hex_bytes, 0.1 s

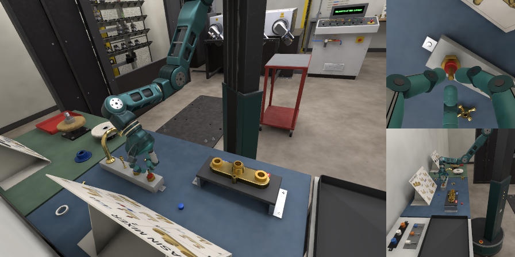R -216 472 500, 0 100 0, -87 0 49, 15, tips 0 -16 153, 13 8 153, -14 8 153. Base. Camera 568, -6 54 84, 99 10 0

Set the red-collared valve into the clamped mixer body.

7FF802840800800800F728008158007ED7F58028147F4802800800800
